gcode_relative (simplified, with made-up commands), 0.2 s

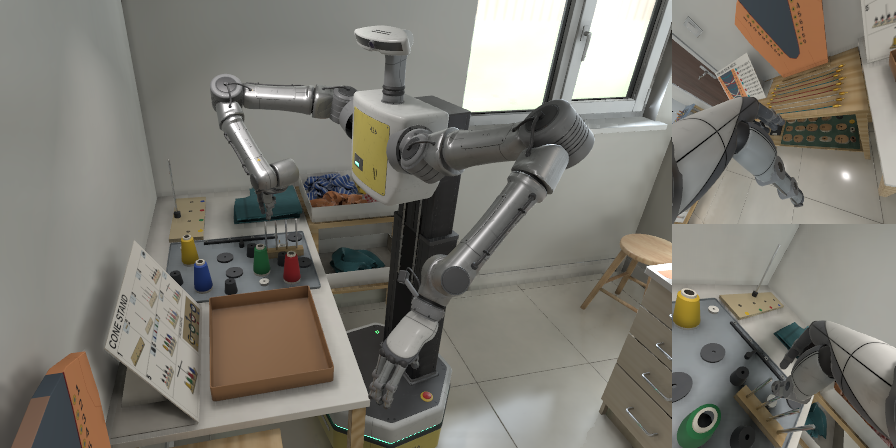R 392 -215 182, 1 -9 -100, 12 -99 9, 12, tips 15 31 134, 16 70 135, 7 47 80, -11 43 71. L 378 619 213, 0 0 -100, -92 -40 0, 104, tips 9 10 133, 25 -112 135, 6 -113 135, -11 -113 131. Base. Camera 784 1188 948, -37 -79 -49, -91 42 2

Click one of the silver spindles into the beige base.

T1 G91 G1 X1.2 Y-1.1 Z-13.5 A0.0 B0.0 C0.0 S11.4
